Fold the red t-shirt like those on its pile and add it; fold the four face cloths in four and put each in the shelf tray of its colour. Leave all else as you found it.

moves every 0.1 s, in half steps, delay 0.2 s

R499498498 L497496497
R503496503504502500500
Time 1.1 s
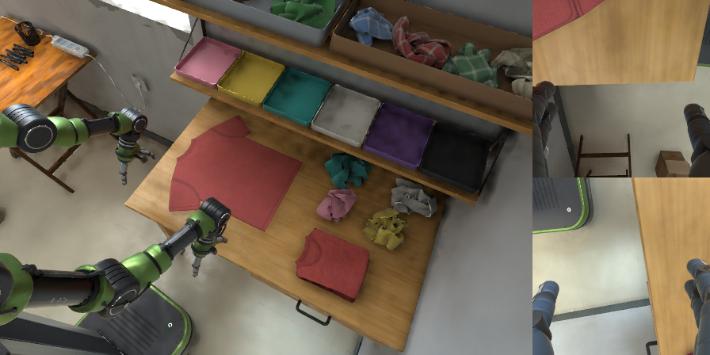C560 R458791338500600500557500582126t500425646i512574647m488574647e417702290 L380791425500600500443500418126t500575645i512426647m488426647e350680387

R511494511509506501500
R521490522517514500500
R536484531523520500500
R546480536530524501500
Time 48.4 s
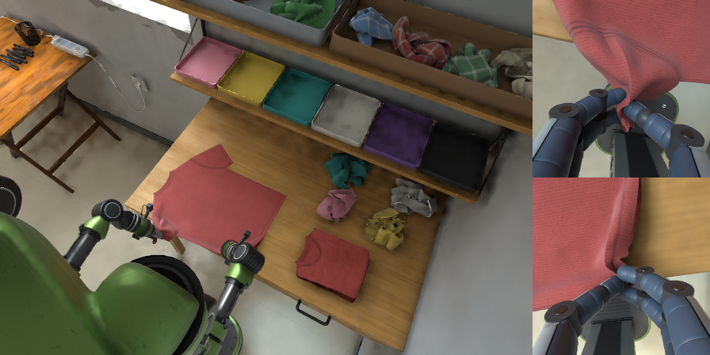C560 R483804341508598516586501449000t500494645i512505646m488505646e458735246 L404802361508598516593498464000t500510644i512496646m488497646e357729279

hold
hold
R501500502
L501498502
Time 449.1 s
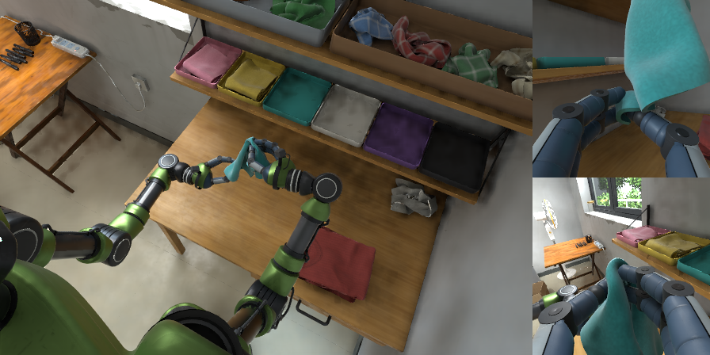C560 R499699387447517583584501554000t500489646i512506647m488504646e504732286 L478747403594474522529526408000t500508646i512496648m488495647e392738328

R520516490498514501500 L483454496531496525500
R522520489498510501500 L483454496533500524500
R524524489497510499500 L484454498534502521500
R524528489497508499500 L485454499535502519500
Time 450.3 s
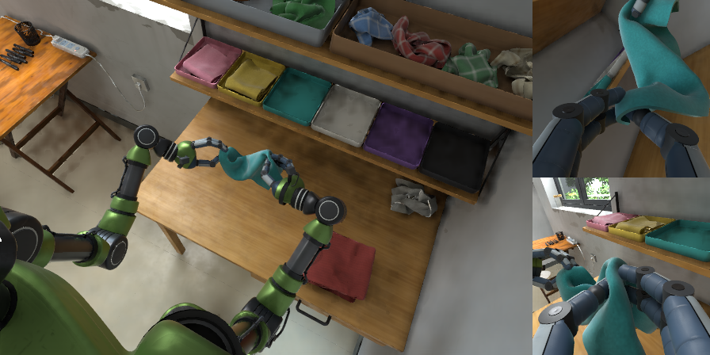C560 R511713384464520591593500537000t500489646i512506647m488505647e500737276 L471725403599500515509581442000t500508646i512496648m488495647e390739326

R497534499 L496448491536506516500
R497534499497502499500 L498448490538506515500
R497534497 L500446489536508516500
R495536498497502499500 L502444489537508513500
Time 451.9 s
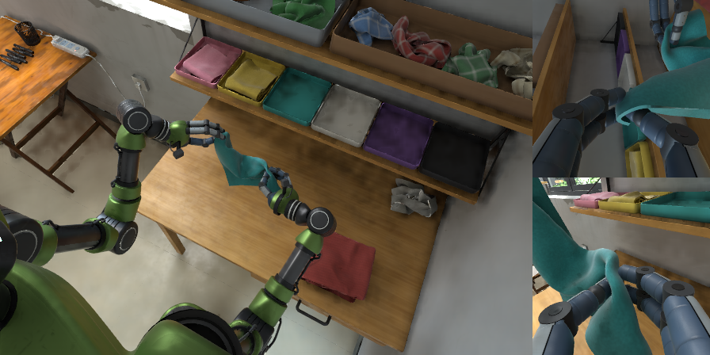C560 R510731384469524592595501532000t500489646i512506647m488505647e495739270 L471701399598517511483599498000t500507646i512496648m488495647e397734336

Rt500503497i500502498m500503498
Rt500489500i500515500m500516500
Rt500485500i500518500m500519500
Rt500484501i500518500m500519501
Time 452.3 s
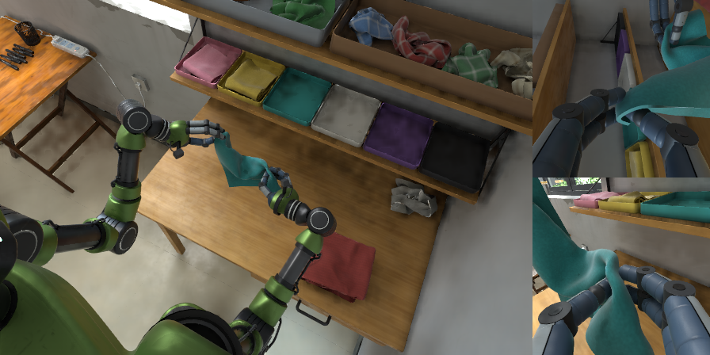C560 R510731384469524592595501532000t500489645i512507647m488506646e495739270 L471701399598517511483599498000t500507646i512496648m488495647e397734336

Rt500492500i500509500m500509500
Rt500498500i500503500m500503500
hold
hold
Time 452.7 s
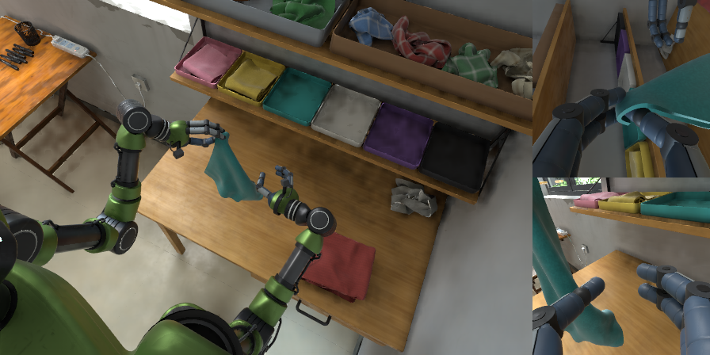C560 R510731384469524592595501532035t500473646i512525646m488526647e495739270 L471701399598517511483599498000t500507646i512496648m488495647e397734336

hold
hold
hold
hold
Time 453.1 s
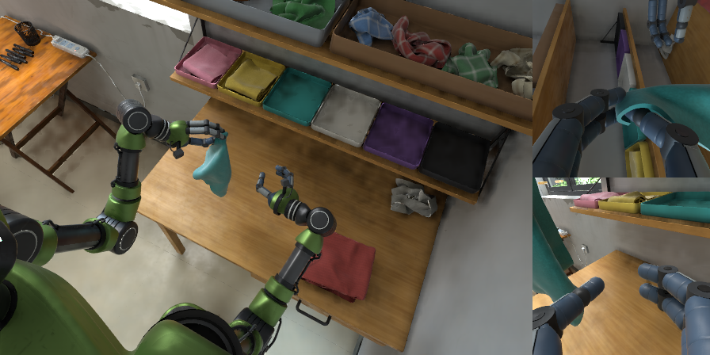C560 R510731384469524592595501532035t500474645i512525646m488526646e495739270 L471701399598517511483599498000t500507646i512496648m488495647e397734336

hold
R503500490502498499500
R509502479
R517508468502498499500
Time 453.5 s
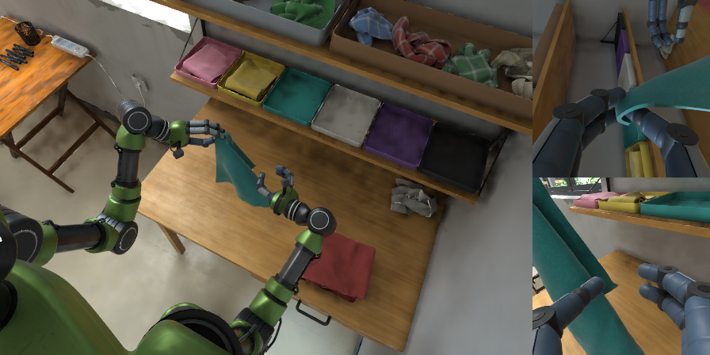C560 R510731384469524592595501532035t500474645i512525646m488526646e495739270 L471701399598517511483599498000t500507646i512496648m488495647e397734336

R523512459503498501500
R523518455503496501500
R518522452504496500500
R508530454504496500500
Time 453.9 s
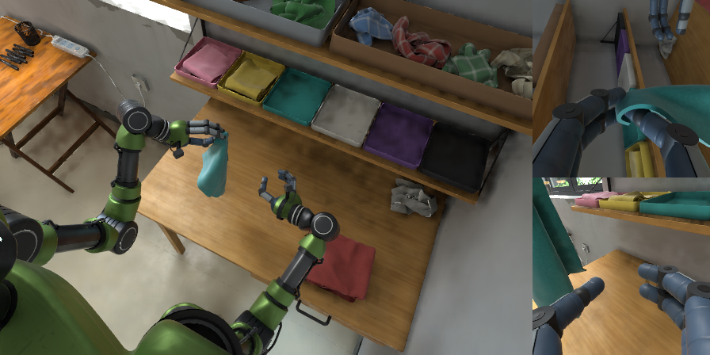C560 R512732380468523592595500533035t500474645i512525646m488526646e495740268 L471701399598517511483599498000t500507646i512496648m488495647e397734336

R499534458507496502500
R488540464507496502500
R481544469508496503500
R478546472508494503500
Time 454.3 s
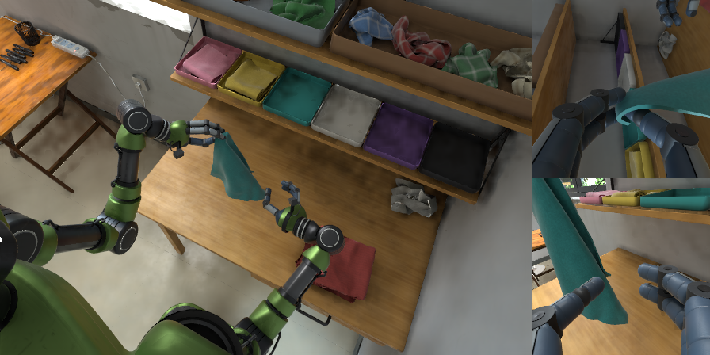C560 R514737372466521592594500535035t500474645i512525646m488526646e493741264 L472701399598517511483599498000t500507646i512496648m488495647e397734336

R477546474
R479540480505496502500
R482532486
R489518494503498501500
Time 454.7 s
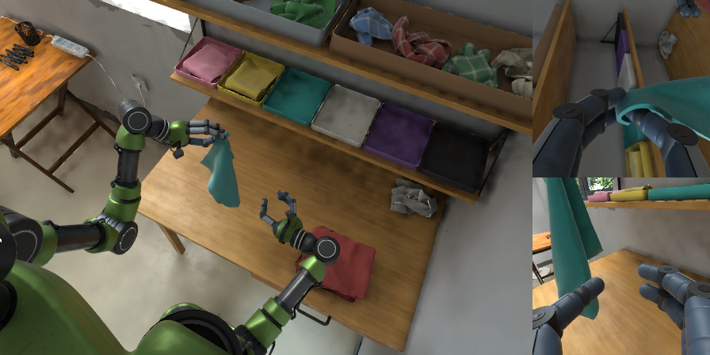C560 R511744368463516592593500538035t500474645i512525646m488526646e490742259 L471701399598517511483599498000t500507646i512496648m488495647e397734336

hold
hold
hold
hold
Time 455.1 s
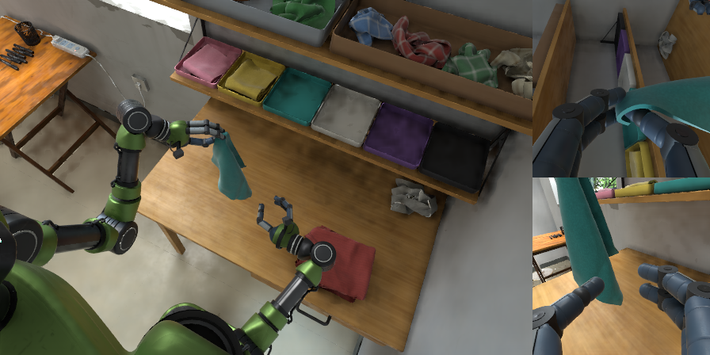C560 R509748366462514591592500539035t500474645i512525646m488526646e488742258 L471701399598517511483599498000t500507646i512496648m488495647e397734336

hold
hold
hold
hold
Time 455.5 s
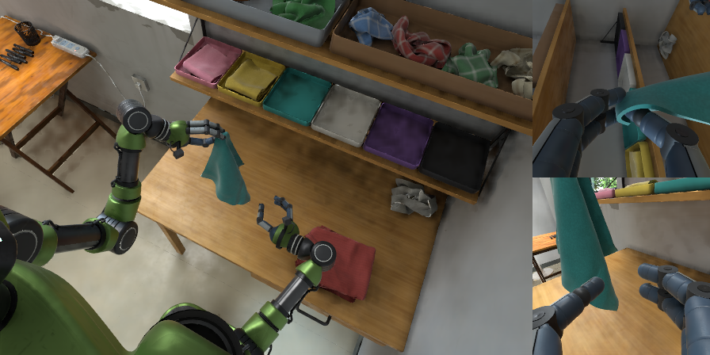C560 R509748366462514591592500539035t500474645i512525646m488526646e488742258 L471701399598517511483599498000t500507646i512496648m488495647e397734336

hold
hold
hold
R499498496
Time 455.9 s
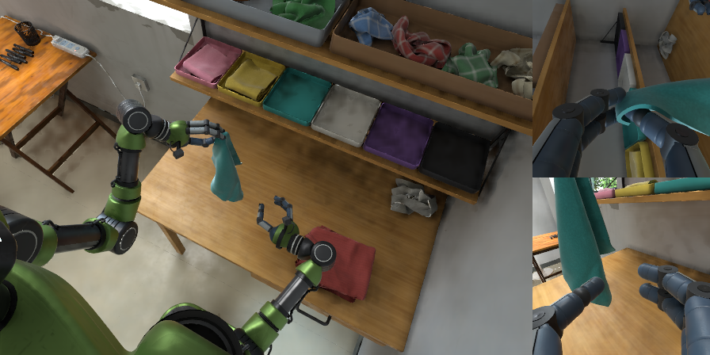C560 R509748366462514591592500539035t500474645i512525646m488526646e488742258 L471701399598517511483599498000t500507646i512496648m488495647e397734336

hold
hold
hold
hold
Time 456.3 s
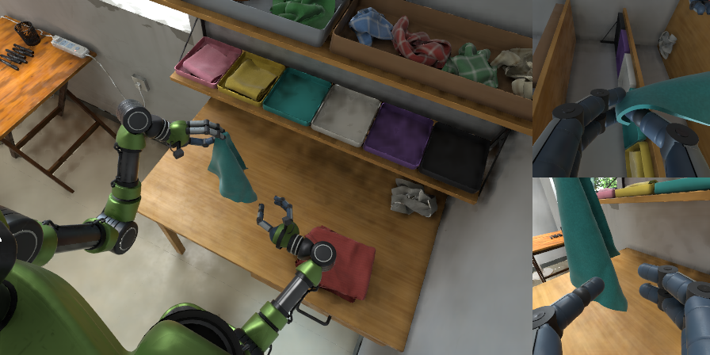C560 R509748366462514591592500539035t500474645i512525646m488526646e488742258 L471701399598517511483599498000t500507646i512496648m488495647e397734336

hold
hold
hold
hold
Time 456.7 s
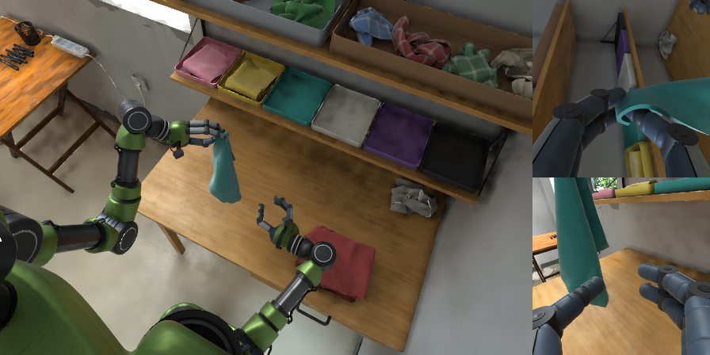C560 R509748366462514591592500539035t500474645i512525646m488526646e488742258 L471701399598517511483599498000t500507646i512496648m488495647e397734336

hold
hold
hold
hold
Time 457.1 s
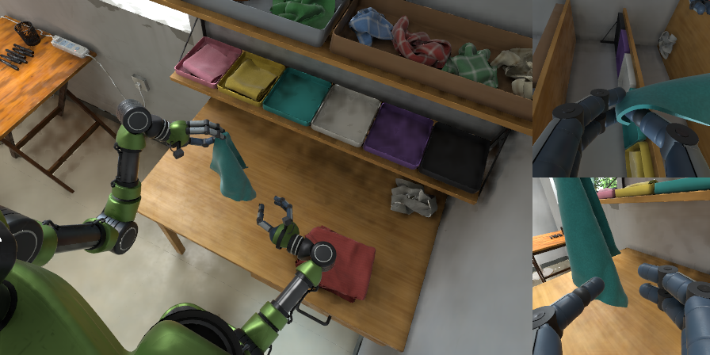C560 R509748366462514591592500539035t500474645i512525646m488526646e488742258 L471701399598517511483599498000t500507646i512496648m488495647e397734336

hold
hold
hold
hold
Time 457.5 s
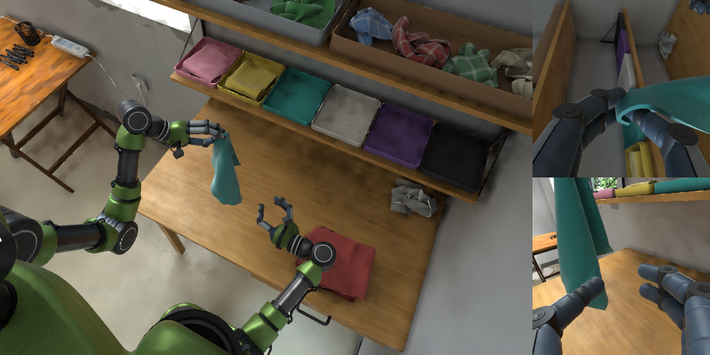C560 R509748366462514591592500539035t500474645i512525646m488526646e488742258 L471701399598517511483599498000t500507646i512496648m488495647e397734336

hold
hold
hold
hold
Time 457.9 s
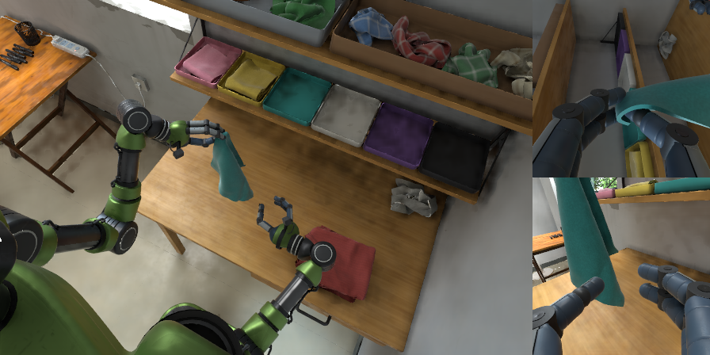C560 R509748366462514591592500539035t500474645i512525646m488526646e488742258 L471701399598517511483599498000t500507646i512496648m488495647e397734336

hold
hold
hold
hold
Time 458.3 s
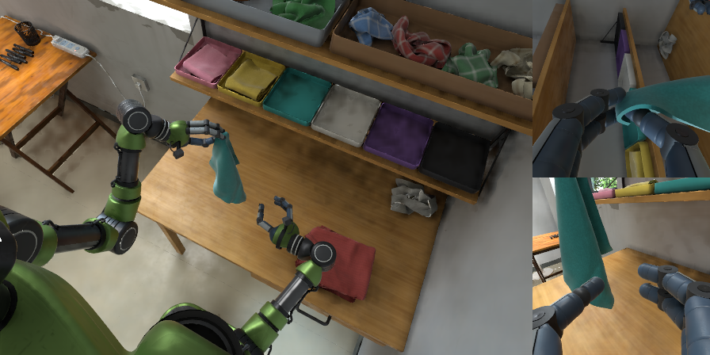C560 R509748366462514591592500539035t500474645i512525646m488526646e488742258 L471701399598517511483599498000t500507646i512496648m488495647e397734336

hold
hold
hold
hold
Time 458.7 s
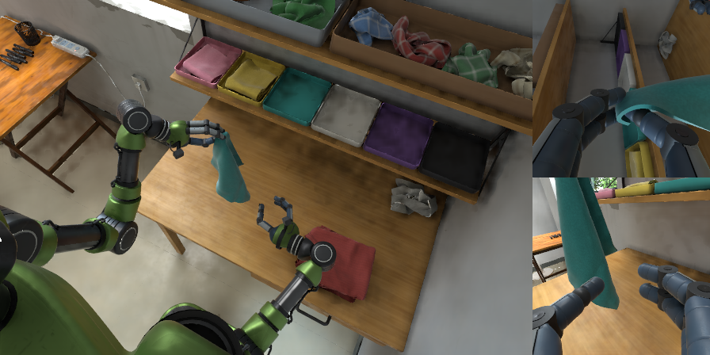C560 R509748366462514591592500539035t500474645i512525646m488526646e488742258 L471701399598517511483599498000t500507646i512496648m488495647e397734336

hold
hold
hold
hold
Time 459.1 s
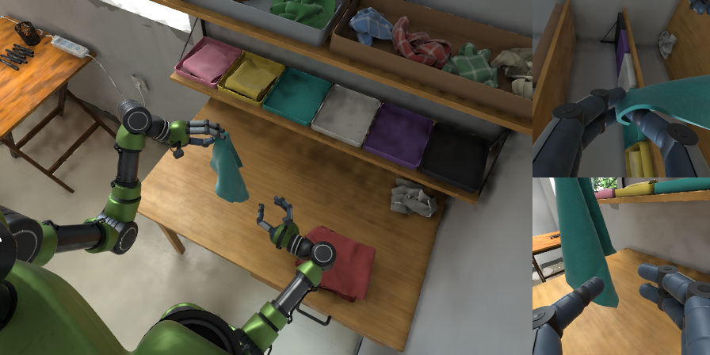C560 R509748366462514591592500539035t500474645i512525646m488526646e488742258 L471701399598517511483599498000t500507646i512496648m488495647e397734336

hold
hold
hold
hold
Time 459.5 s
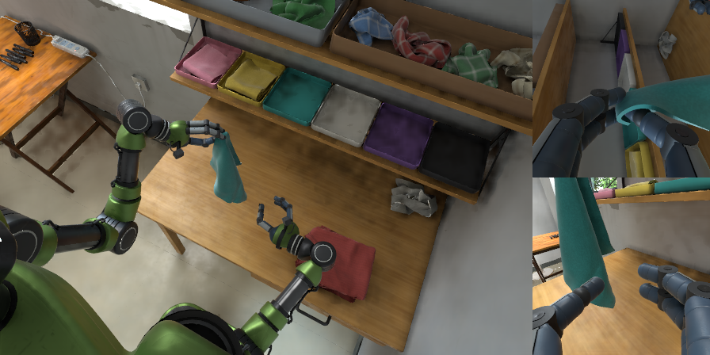C560 R509748366462514591592500539035t500474645i512525646m488526646e488742258 L471701399598517511483599498000t500507646i512496648m488495647e397734336

hold
hold
hold
hold
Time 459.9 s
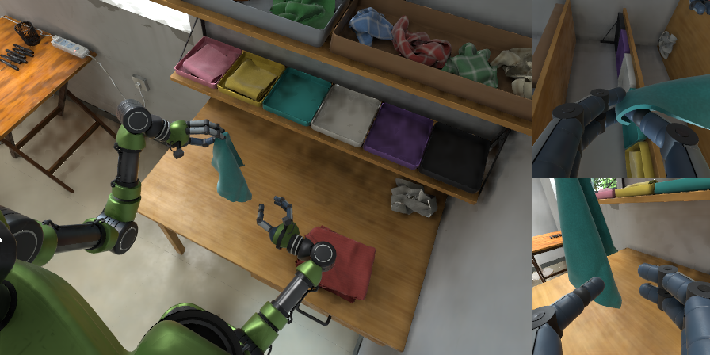C560 R509748366462514591592500539035t500474645i512525646m488526646e488742258 L471701399598517511483599498000t500507646i512496648m488495647e397734336

hold
hold
hold
hold
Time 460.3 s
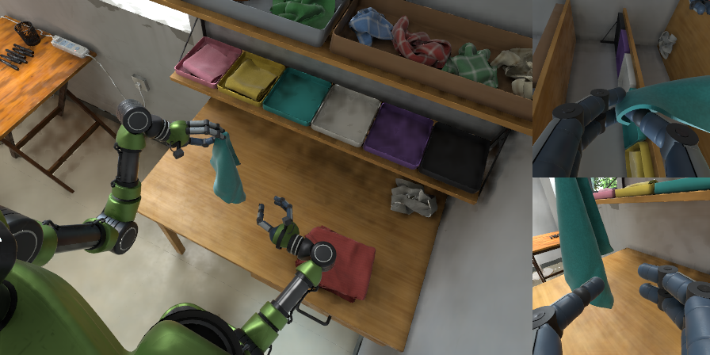C560 R509748366462514591592500539035t500474645i512525646m488526646e488742258 L471701399598517511483599498000t500507646i512496648m488495647e397734336

hold
hold
hold
hold
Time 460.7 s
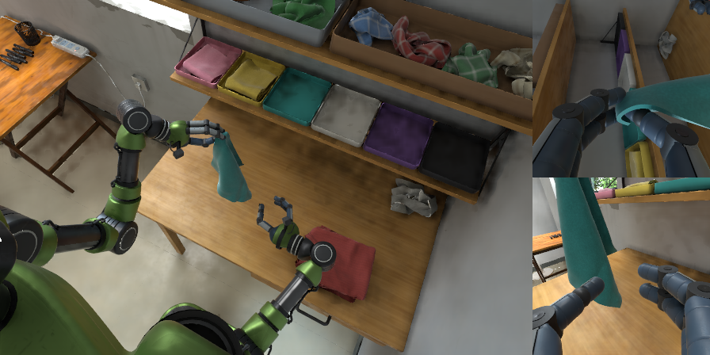C560 R509748366462514591592500539035t500474645i512525646m488526646e488742258 L471701399598517511483599498000t500507646i512496648m488495647e397734336

hold
hold
hold
hold
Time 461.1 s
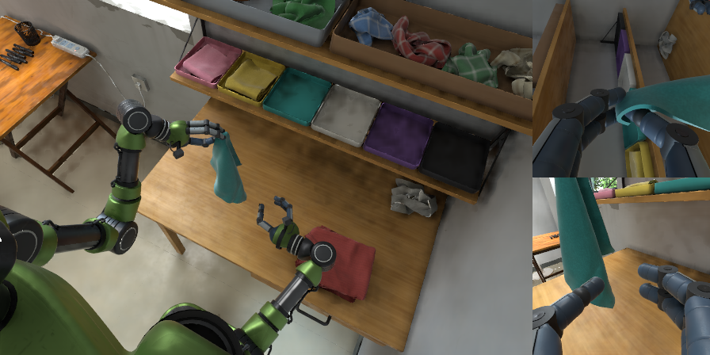C560 R509748366462514591592500539035t500474645i512525646m488526646e488742258 L471701399598517511483599498000t500507646i512496648m488495647e397734336

hold
hold
hold
hold
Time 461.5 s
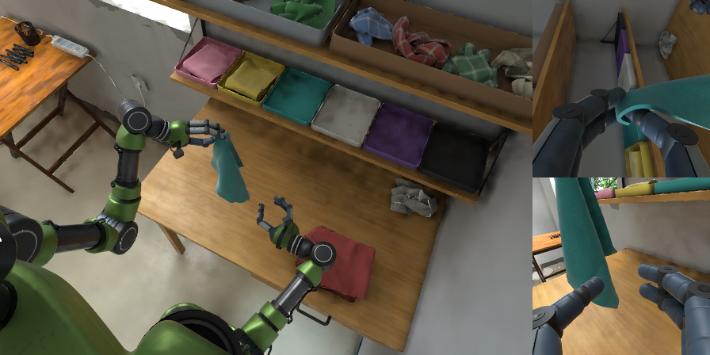C560 R509748366462514591592500539035t500474645i512525646m488526646e488742258 L471701399598517511483599498000t500507646i512496648m488495647e397734336

hold
hold
hold
hold
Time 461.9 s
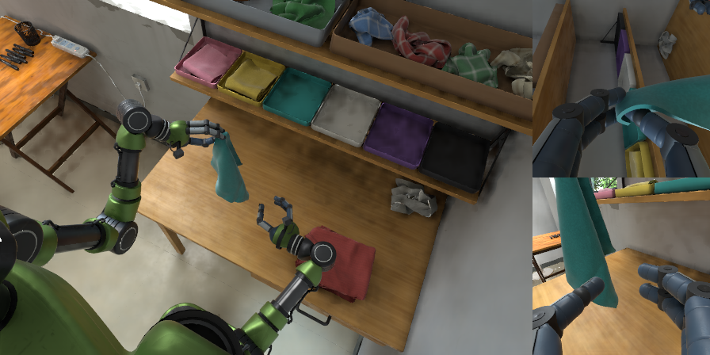C560 R509748366462514591592500539035t500474645i512525646m488526646e488742258 L471701399598517511483599498000t500507646i512496648m488495647e397734336

hold
R500502500 L499500496502504499500
R501504502 L499502496504508499500
R501508502502498499500 L499504498507514497500
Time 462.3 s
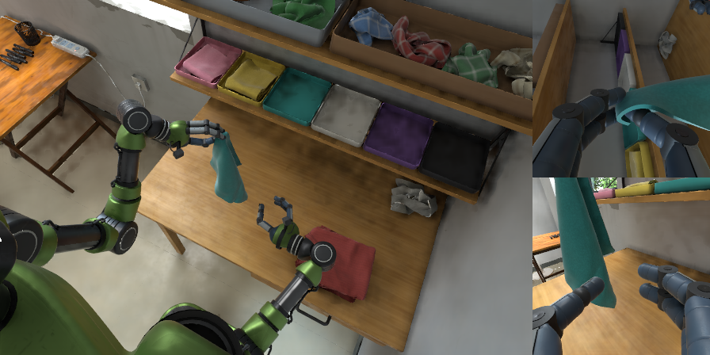C560 R509748366462514591592500539035t500474645i512525646m488526646e488742258 L471701399598517511483599498000t500507646i512496648m488495647e397734336

R501510504 L501506497509518496500
R501514504 L501508497511520496500
R502514506500498500500 L501508497510520494500
R501514504501496502500 L501508497510520494500
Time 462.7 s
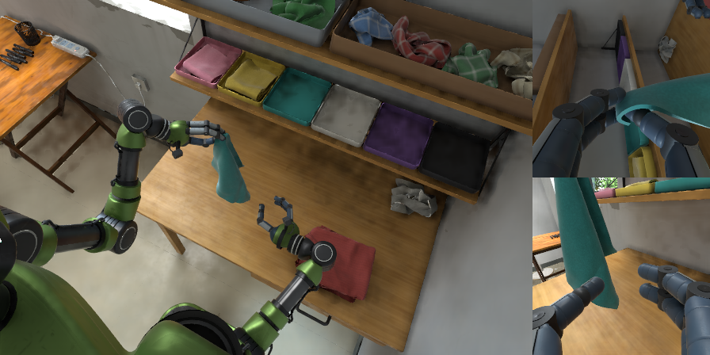C560 R509750366461513591592500539035t500474645i512525646m488526646e489742258 L472702399599516505484599503000t500507646i512496648m488495647e396734336

R501514504 L499508498510520494500
R501514504503496501500 L501508497511522496500
R501514504 L500508496511522496500
R501512504 L500508496512522493500
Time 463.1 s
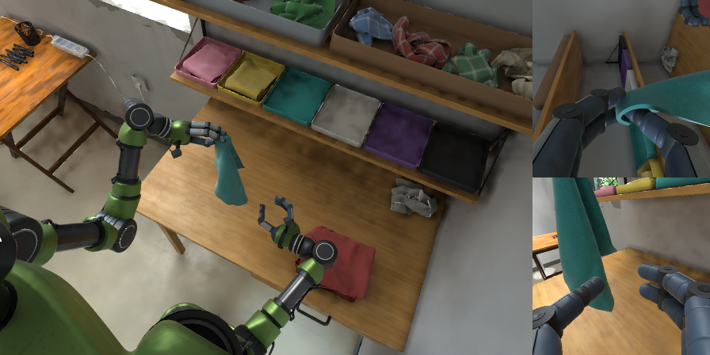C560 R510752368459513590591500541035t500474645i512525646m488526646e490742260 L472703398599512494488599510000t500507646i512496648m488495647e396734337

R501512504500498500500 L500508496512520493500
R501512504500496500500 L499508498510520494500
R500514504 L501506497511520496500
R500512506502496499500 L501506497509522495500
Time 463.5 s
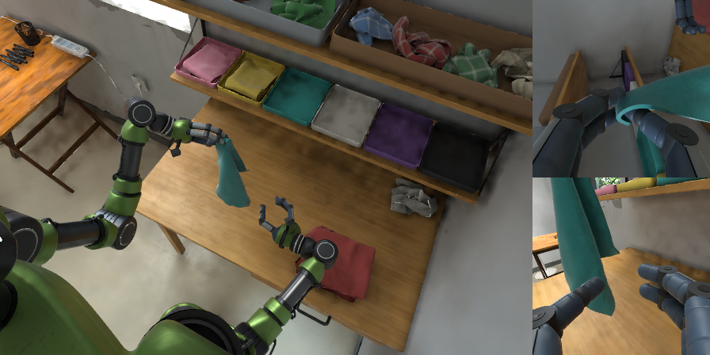C560 R510755368458512590591500542035t500474645i512525646m488526646e492741261 L472705398598510482494598518000t500507646i512496648m488495647e396733339

R498512507502496499500 L501506497509522495500
R498512507500496500500 L501506497507522495500
R497512508500496500500 L501506497507522495500
R497512508500496500500 L501506497505524496500
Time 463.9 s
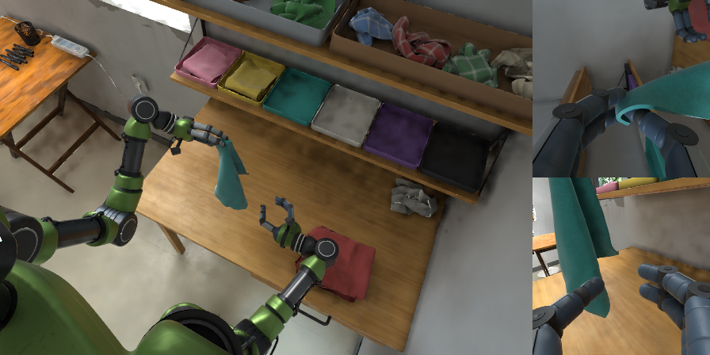C560 R510757370456511589590500544035t500474645i512525646m488526646e493741264 L473706397595508470499597524000t500507646i512496648m488495646e396732341

R496512506500496500500 L501506497505524496500
R497512508500496500500 L501506497505524496500
R495512508500496500500 L501506497505524496500
R495510508502496499500 L501506497504524494500
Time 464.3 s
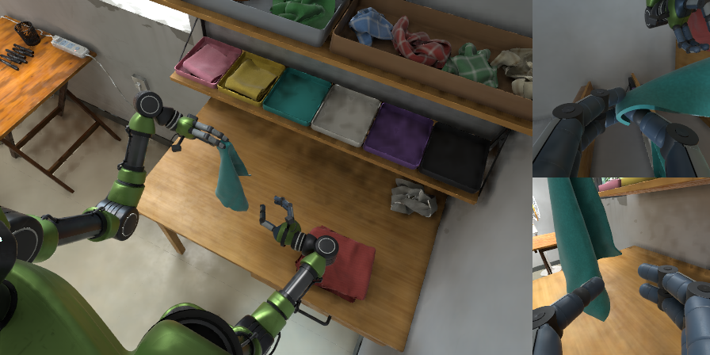C560 R510759371454511588589500547035t500474645i512525646m488526646e495740266 L473707397590507458505596527000t500507646i512496648m488495646e397730345

R493510509502496499500 L501504497504524494500
R493510509 L501504497505522496500
R493510509500496500500 L501504497505522496500
R495508508 L501504497505518496500
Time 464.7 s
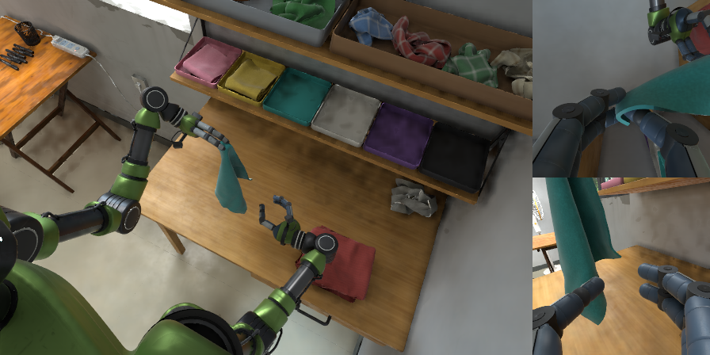C560 R509762373452511587587499549035t500474645i512525646m488526646e496740268 L473709396584505445512595528000t500507646i512496648m488495646e399727349

R496506506 L501504497503516497500
R497504503500498500500
L499498498
hold
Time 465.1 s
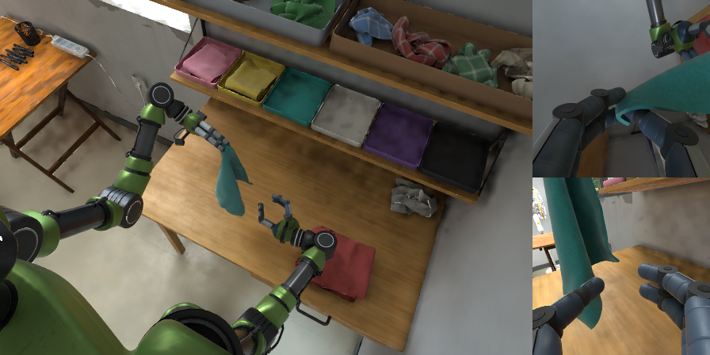C560 R508763375450511586587499550035t500474645i512525646m488526646e498739270 L474710396577505436518594529000t500507646i512496648m488495646e401725352

hold
hold
hold
hold
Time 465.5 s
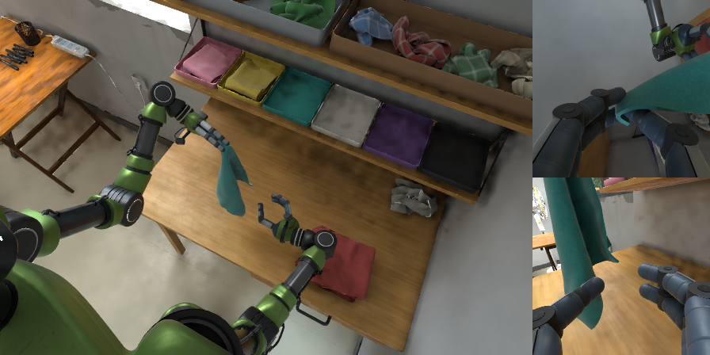C560 R508764375450511586586499551035t500474645i512525646m488526646e498739270 L474710396576505435518594529000t500507646i512496648m488495646e401724353

hold
hold
hold
hold
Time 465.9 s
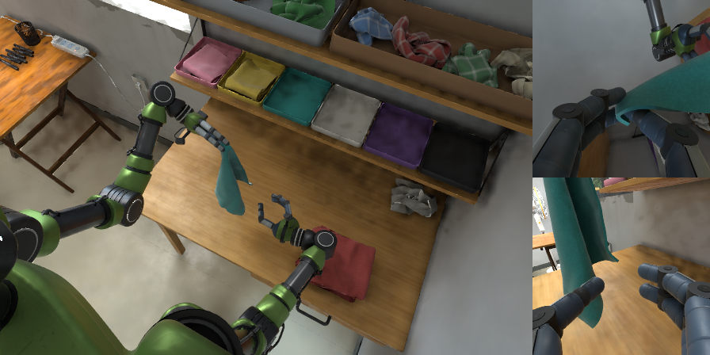C560 R508764375450511586586499551035t500474645i512525646m488526646e498739270 L474710396576505435518594529000t500507646i512496648m488495646e401724353

hold
hold
hold
hold
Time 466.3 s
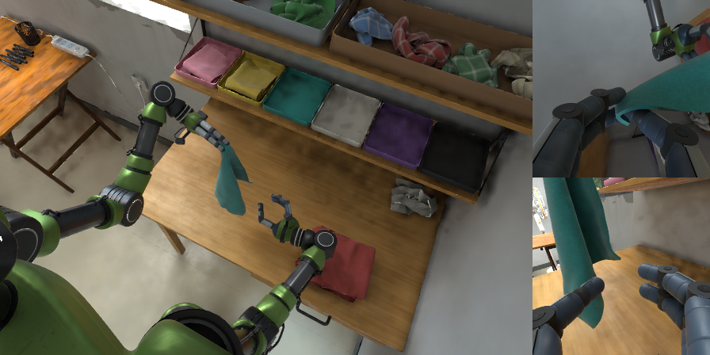C560 R508764375450511586586499551035t500474645i512525646m488526646e498739270 L474710396576505435518594529000t500507646i512496648m488495646e401724353

hold
R496498501501498497500t500498500i500502500m500501500
R492498507502496495500
R488498518505492490500
R482498526506490487500
R479498529507488484500
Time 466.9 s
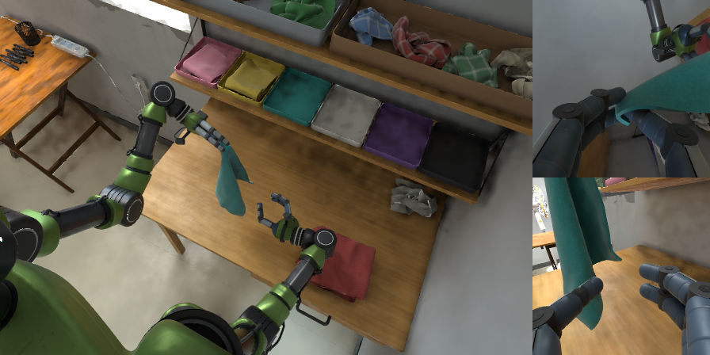C560 R507764376449511585585498552037t500472645i512527646m488526646e498738271 L474710396576505435518594529000t500507646i512496648m488495646e401724353

R478498532507488484500
R476498533507486484500
R474498533506486483500
R474496533506488483500
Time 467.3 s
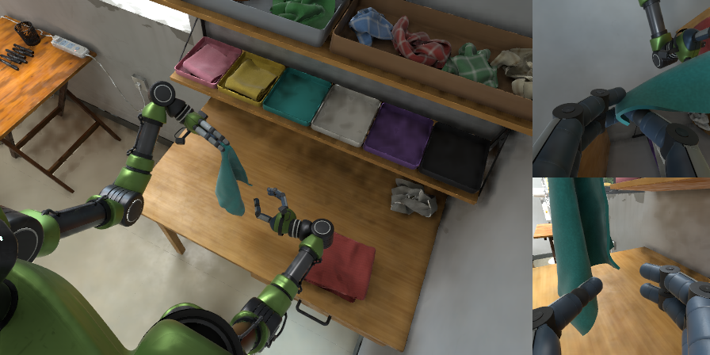C560 R504764381444512582581488557038t500472645i512527646m488527646e500737276 L474710396576505435518594529000t500507646i512496648m488495646e401724353

R472496532507488484500
R472498532506490487500
R472500532506490489500
R473502530505492490500
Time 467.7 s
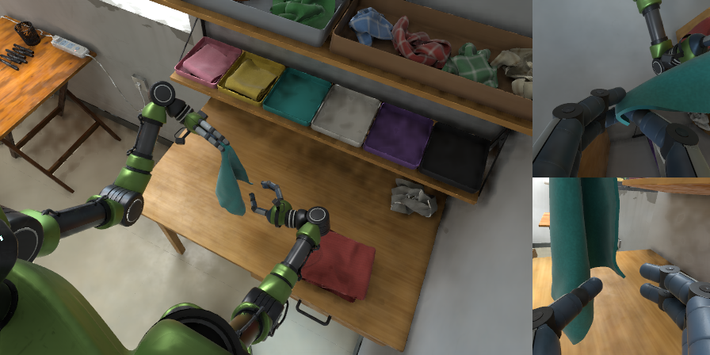C560 R499764387439514578575478563038t500472645i512527646m488527646e501734282 L474710396576505435518594529000t500507646i512496648m488495646e401724353

R471504530503492492500
R470506529502492493500
R470506529502492495500
R477506524502494495500
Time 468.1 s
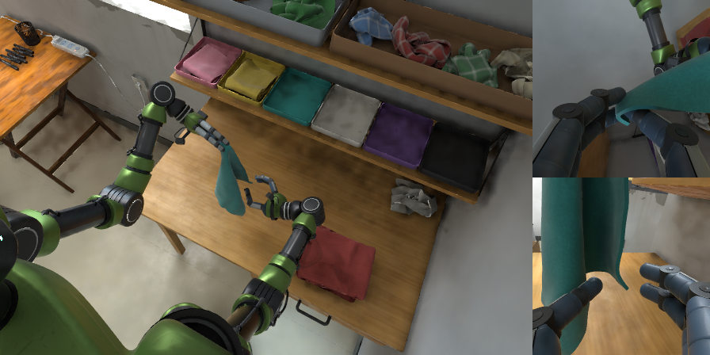C560 R495764393436516575570473566038t500472645i512527646m488527646e502732287 L474710396576505435518594529000t500507646i512496648m488495646e401724352

R481504518502496495500
R488502509
hold
hold
